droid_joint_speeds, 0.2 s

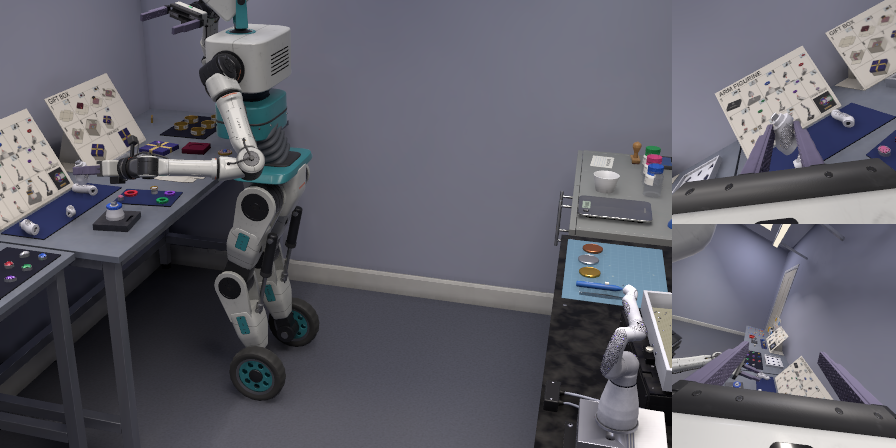R joints 69 21 -33 139 -115 64 21, 321 87 543, 28 96 -7, 94 -26 21, 128. L joints -36 23 45 111 -75 40 -85, 407 490 156, 97 -14 -20, -20 -93 -31, 35. Torso joints 384. Base. Camera -1066 2657 1041, 27 -88 -39, -96 -29 0

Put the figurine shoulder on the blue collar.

[0.00, 0.00, 0.00, 0.00, 0.00, 0.00, 0.00, 0.00, -0.07, -0.73, 0.36, 0.06, 0.39, 0.39, -1.36, 0.80, 0.000, 0.000, 0.000, 0.00]
